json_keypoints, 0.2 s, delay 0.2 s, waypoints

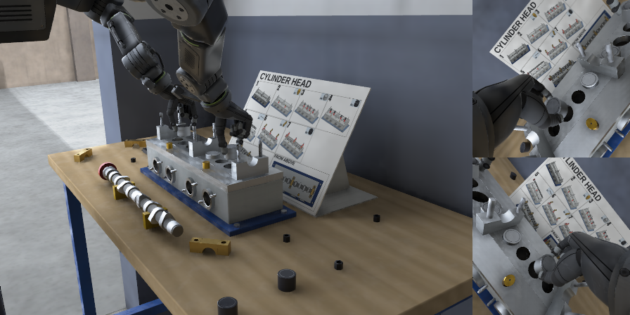R 442 -216 144, 0 -1 -100, 97 26 -1, 18, tips 14 18 105, 13 58 105, 6 38 52, -8 36 47, -18 35 43. L 440 29 144, 0 0 -100, -97 25 0, 17, tips 13 -18 104, 13 -58 105, 5 -37 53, -9 -36 47, -18 -35 42. Base. Camera -74 -1106 442, 49 82 -30, 85 -52 -3
{"right": {"points": [442.9, -215.3, 263.6, 424.2, -220.8, 143.7, 460.6, -211.0, 143.5], "thumb": [13.7, 18.0, 104.5], "index": [13.0, 58.3, 105.3], "middle": [5.7, 38.3, 52.4], "ring": [-8.1, 35.7, 46.8], "little": [-18.5, 35.2, 42.8]}, "left": {"points": [440.3, 28.9, 263.6, 422.2, 33.5, 143.6, 458.3, 24.1, 143.6], "thumb": [12.6, -17.7, 104.4], "index": [13.1, -57.9, 105.2], "middle": [5.1, -37.3, 53.0], "ring": [-8.7, -35.7, 46.8], "little": [-18.2, -35.0, 42.4]}, "base": [0.0, 0.0, 0.000]}

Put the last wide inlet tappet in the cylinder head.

{"right": {"points": [442.5, -215.0, 257.6, 431.7, -218.4, 137.6, 453.5, -212.5, 137.6], "thumb": [17.3, 52.1, 91.4], "index": [17.9, 26.3, 91.2], "ring": [-8.2, 35.4, 47.1], "little": [-18.1, 34.9, 43.2]}, "left": {"points": [441.1, 28.4, 257.7, 429.6, 31.1, 137.8, 451.7, 25.5, 137.7], "thumb": [16.1, -50.7, 91.4], "index": [18.6, -26.1, 90.4], "middle": [5.2, -37.4, 53.0], "ring": [-9.0, -35.1, 47.4], "little": [-17.9, -35.0, 42.4]}, "base": [0.6, 0.8, 0.000]}
